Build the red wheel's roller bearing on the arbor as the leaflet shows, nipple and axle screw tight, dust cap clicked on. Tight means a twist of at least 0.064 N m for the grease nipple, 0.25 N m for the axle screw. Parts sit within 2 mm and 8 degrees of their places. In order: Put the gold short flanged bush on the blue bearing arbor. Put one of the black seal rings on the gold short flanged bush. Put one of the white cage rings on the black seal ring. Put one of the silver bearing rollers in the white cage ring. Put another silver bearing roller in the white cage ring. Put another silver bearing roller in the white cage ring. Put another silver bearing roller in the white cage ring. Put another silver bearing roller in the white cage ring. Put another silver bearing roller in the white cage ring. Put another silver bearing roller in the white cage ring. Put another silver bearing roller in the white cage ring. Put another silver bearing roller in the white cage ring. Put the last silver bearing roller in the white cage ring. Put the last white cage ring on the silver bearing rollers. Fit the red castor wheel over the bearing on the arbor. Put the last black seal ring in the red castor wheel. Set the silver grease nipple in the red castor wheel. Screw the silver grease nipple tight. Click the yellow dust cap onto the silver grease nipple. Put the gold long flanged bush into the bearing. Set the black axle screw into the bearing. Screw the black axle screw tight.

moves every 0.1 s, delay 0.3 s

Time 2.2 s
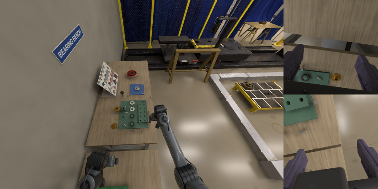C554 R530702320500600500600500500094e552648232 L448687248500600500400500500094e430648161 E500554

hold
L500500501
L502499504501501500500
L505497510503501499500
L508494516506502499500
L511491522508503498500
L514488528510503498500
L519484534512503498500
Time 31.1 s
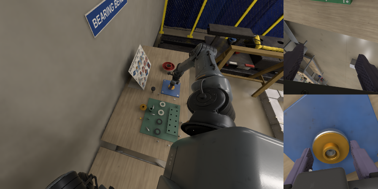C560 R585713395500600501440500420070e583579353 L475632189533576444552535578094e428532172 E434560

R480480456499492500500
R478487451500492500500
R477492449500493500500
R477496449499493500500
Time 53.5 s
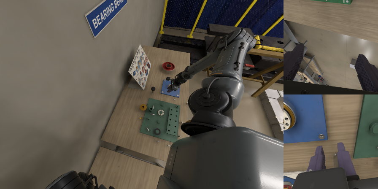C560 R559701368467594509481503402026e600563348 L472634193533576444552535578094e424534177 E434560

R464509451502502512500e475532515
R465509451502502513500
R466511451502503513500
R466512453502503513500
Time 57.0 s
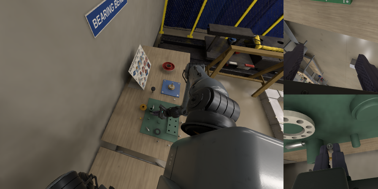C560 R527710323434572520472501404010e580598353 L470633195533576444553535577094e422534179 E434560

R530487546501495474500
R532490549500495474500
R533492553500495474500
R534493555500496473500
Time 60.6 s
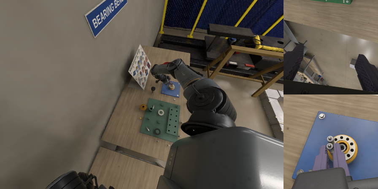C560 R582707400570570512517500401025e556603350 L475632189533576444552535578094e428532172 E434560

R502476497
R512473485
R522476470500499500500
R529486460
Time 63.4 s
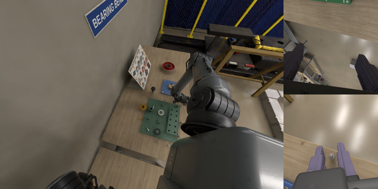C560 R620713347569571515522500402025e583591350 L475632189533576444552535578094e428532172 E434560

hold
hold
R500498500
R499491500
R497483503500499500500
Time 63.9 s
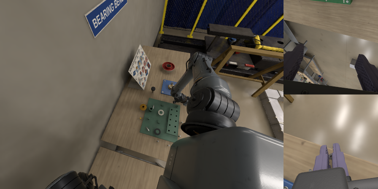C560 R620713347569571515522500402010e583591350 L475632189533576444552535578094e428532172 E434560

R489476516500496501500
R479473530500493501500
R472474540500491500500
R469478543499491500500
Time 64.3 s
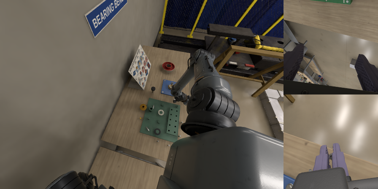C560 R614705355568571517525500403010e581583357 L472630194534576444551535579094e425531177 E434560

R467481544500491500500
R467482546501491500500
R466485546500491500500
R466487547500491500500
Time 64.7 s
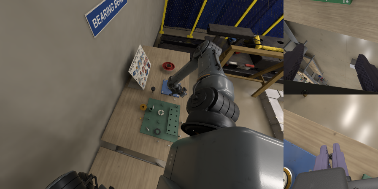C560 R601695374565572526538500407010e582575358 L472630194534576444551535579094e425531177 E434560

R466490547501490500500
R467494545501490499500
R474505535501491499500
R483517523501493499500
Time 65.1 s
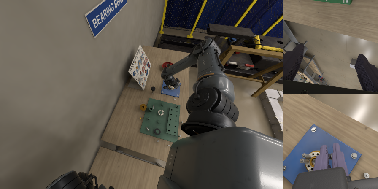C560 R588690391560572536552500414010e583576353 L475632189533576444552535578094e428532172 E434560

R492525510e485518501
R498526502
R499516500
hold
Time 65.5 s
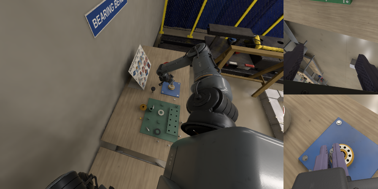C560 R581698400558570541558499419010e577584354 L475632189533576444552535578094e428532172 E434560

hold
hold
R503502500
R505503500500500499500
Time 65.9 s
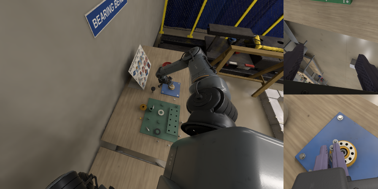C560 R580702404558570540557500418010e573588358 L470633195532576444553535577094e422534179 E434560

R504504500
R501505500500500499500
R500505500
R500505500
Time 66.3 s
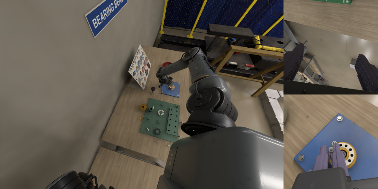C560 R583702400558570541558499419010e575588353 L475632189533576444552535578094e428532172 E434560

R500503500
hold
hold
R500500500500500500515
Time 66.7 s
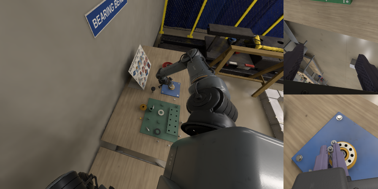C560 R580706404559570541558499419010e571592358 L472634193533576444552535578094e424534177 E434560

hold
hold
hold
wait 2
R500494499500500501500
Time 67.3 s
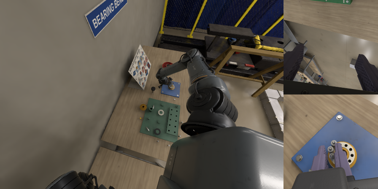C560 R580706404559570541558499419025e570592358 L472634193533576444552535578094e424534177 E434560

R499483499501501502500
R493479489504505508500
R483485470509510517500
R476493455510512521500
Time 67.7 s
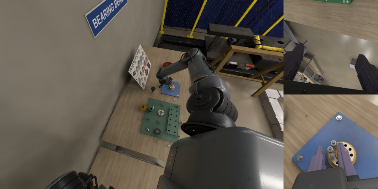C560 R579699405558570542558500419025e572585359 L472631194534576444551535579094e425531177 E434560

R472499450509512521500
R470501450508512520500
R471503449507513519500
R471504449506513519500
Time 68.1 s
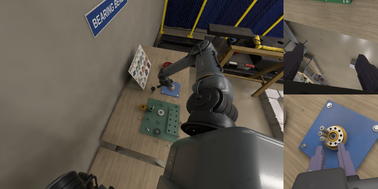C560 R571696380541580544537529412025e583577353 L475632189533576444552535578094e428532172 E434560

R471505449505512519500
R471505450505512518500
R471505449504512518500
R470506449503512519500
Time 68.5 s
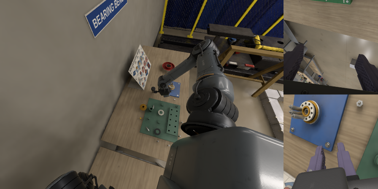C560 R555699362526586545509544411025e580580357 L472634193533576444552535578094e424534177 E434560

R471506450503512519500e485525499
R471506450502512518500
R470507450501513518500
R472508449500513518500
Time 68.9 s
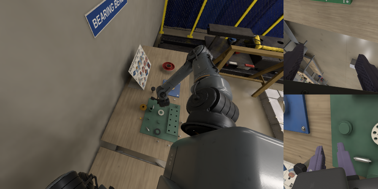C560 R545701343512588546482547414025e576589357 L470633195532576444553535577094e423534179 E434560

R471508449500513519500
R471508450500513519500
R471508450499513519500
R470509450498513520500
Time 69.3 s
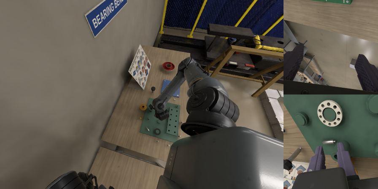C560 R533703313493588546451537421025e571604348 L475632189533576444552535578094e428532172 E434560

R470510450497513521500
R474512455496513521500
R481513466496512520500
R488509480497509514500
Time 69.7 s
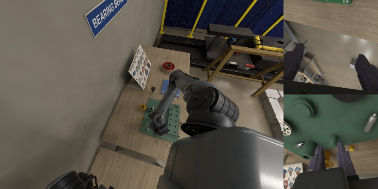C560 R521707293478586546430519431025e555620339 L475632189533576444552535578094e428532172 E434560

R495504492498504506500
hold
hold
hold
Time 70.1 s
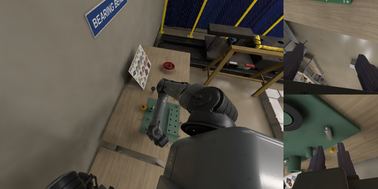C560 R512709289466582546420500440025e537625338 L472630194534576444551535579094e425531177 E434560

R500506501
R500513502
R499515501
R500514500
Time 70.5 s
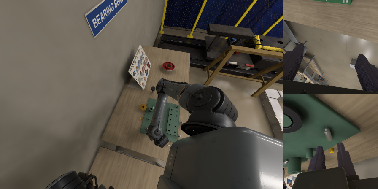C560 R516712283466582546420500440025e539626332 L475632189533576444552535578094e428532172 E434560

R500512500
R500509500
hold
R500501501
